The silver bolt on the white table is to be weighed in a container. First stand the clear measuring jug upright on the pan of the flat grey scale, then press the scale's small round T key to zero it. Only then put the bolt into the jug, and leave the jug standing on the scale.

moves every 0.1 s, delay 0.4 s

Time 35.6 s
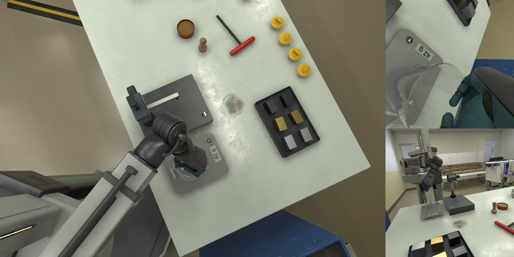C582 R495712251468580449594535495000t518534604i518561604m506536586r492531578l482532570e471659254

R523486520
R513492510
R505497502
hold
hold
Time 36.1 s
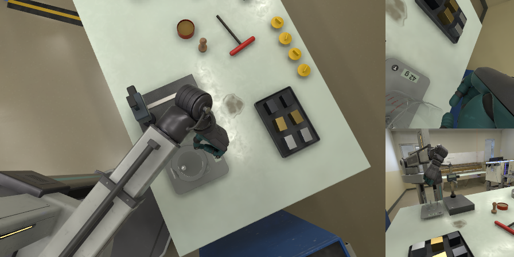C582 R510700265467579448593536495000t518534604i518561604m506536586r492531578l482532570e486649269

hold
Rt500498500i500502500
Rt500494502i499505501
Rt500492500i499508501
Rt499490500i499510501
Rt499491500i499509500
hold
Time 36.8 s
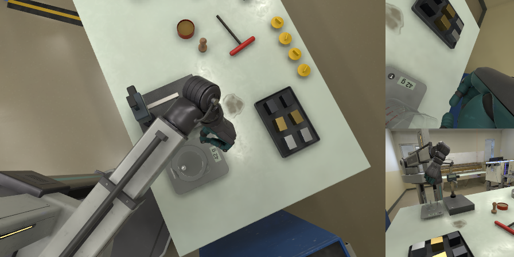C582 R514698268467579448593535495000t518534604i518562604m506536586r492531578l482532570e489648272

hold
hold
hold
hold
hold
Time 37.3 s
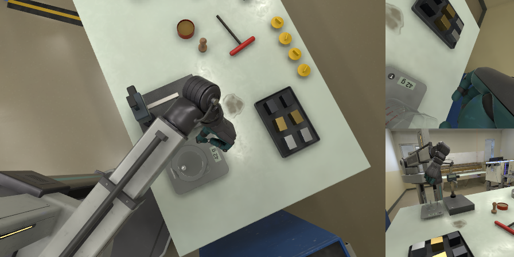C582 R514698268467579448593535495019t517521605i517574605m506536586r492531578l482532570e489648272

hold
hold
hold
hold
hold
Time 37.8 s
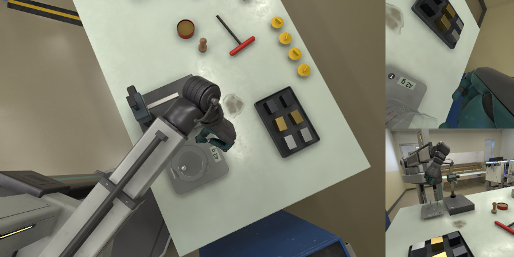C582 R514698268467579448593535495020t517521605i517575605m506536586r492531578l482532570e489648272

hold
hold
